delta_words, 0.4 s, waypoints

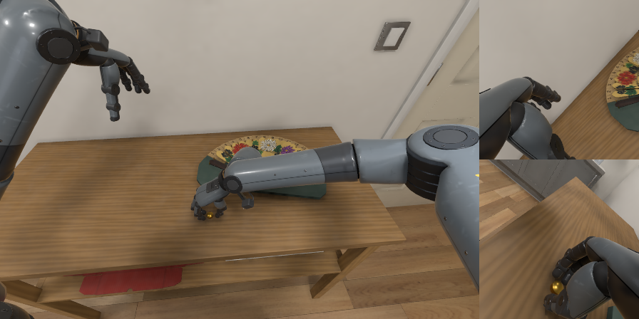R -86 570 330, 0 100 0, -100 0 -8, 26, tips 20 28 124, 26 71 125, 6 71 125, -13 40 67. L -248 241 425, 0 100 0, -14 0 -99, 96, tips 17 13 122, 29 -106 123, 6 -107 125, -18 -107 121. Base. Head 8 45. Camera 586, 0 71 70, 100 0 0

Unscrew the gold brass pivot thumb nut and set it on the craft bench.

R right 1 up 5 open 9t497494499i500499500m500502500r500500499 L right 0 B500500500
